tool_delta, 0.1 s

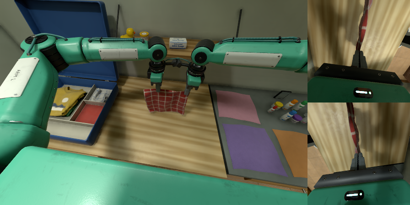R 166 418 397, -6 100 1, 16 -1 99, 2. L 23 419 418, 6 100 -1, -16 0 -99, 2. Base. Head 9 52. Camera 646, 0 79 62, 100 0 0

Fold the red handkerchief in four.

R500497519497500500498 L501503519504499499498 E499500
